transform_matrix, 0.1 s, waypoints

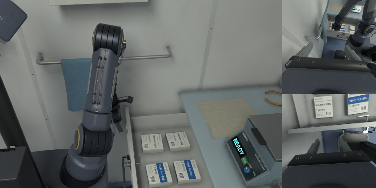R 344 -295 208, 4 -23 -97, -100 0 -4, 65. L 392 142 618, 7 -76 -64, -100 -9 0, 110. Camera -556 -293 1096, 78 -9 -62, -11 -99 0
right matrix: -0.010 -0.999 0.041 0.344 -0.974 0.001 -0.227 -0.295 0.226 -0.042 -0.973 0.208; gripper: 0.065
left matrix: 0.059 -0.996 0.068 0.392 -0.641 -0.090 -0.762 0.142 0.765 0.002 -0.644 0.618; gripper: 0.110

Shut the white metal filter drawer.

right matrix: 0.000 -1.000 0.002 0.340 -0.929 -0.001 -0.369 -0.299 0.369 -0.002 -0.929 0.120
left matrix: 0.065 -0.995 0.075 0.392 -0.644 -0.099 -0.759 0.143 0.762 0.001 -0.647 0.618
